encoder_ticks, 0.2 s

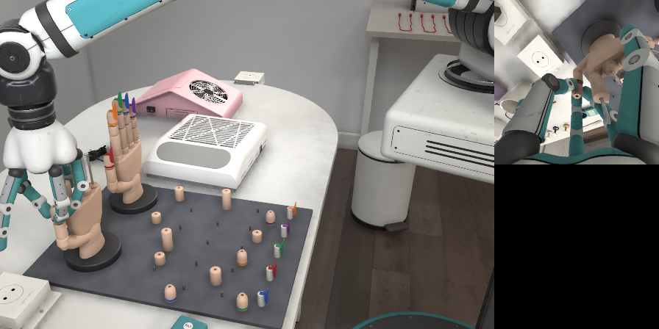R joints -44 63 51 3 66 -153, 571 507 148, -3 3 -100, -96 -28 2, 10, tips 0 -12 145, 90 -29 145, 8 11 146, -7 10 146, -90 -29 145. Torso joints 684. Camera -13 907 598, 44 -74 -50, -86 -51 -1
1549,2764,2624,2079,2805,302,10,0,-12,145,90,-29,145,8,11,146,-7,10,146,-90,-29,145,684

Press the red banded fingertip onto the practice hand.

1550,2773,2623,2079,2797,301,13,0,13,127,90,-29,145,-11,-10,127,12,-12,125,-90,-29,145,683
